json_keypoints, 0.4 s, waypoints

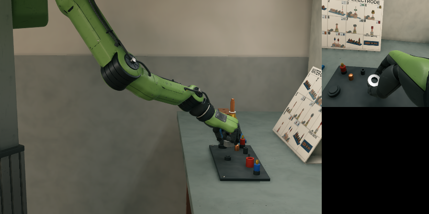R 470 -528 66, 46 10 -88, 31 -95 6, 16, tips 15 25 124, 14 69 125, 6 44 69, -10 40 60. Base. Camera -1089 -1291 560, 81 54 -22, 55 -83 1
{"arm": {"points": [414.9, -539.9, 172.0, 464.0, -511.1, 64.8, 475.3, -545.7, 66.9], "thumb": [15.4, 24.8, 124.4], "index": [14.4, 68.8, 125.5], "middle": [6.5, 43.7, 68.7], "ring": [-9.8, 40.2, 60.4]}, "base": [0.0, 0.0, 0.000]}

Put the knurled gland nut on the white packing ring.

{"arm": {"points": [348.2, -581.2, 228.6, 399.6, -550.0, 124.3, 412.1, -567.9, 127.4], "thumb": [17.4, 51.3, 115.7], "index": [18.8, 42.1, 116.6], "middle": [6.5, 43.7, 64.7], "ring": [-9.8, 41.3, 56.5]}, "base": [0.0, 0.0, 0.001]}
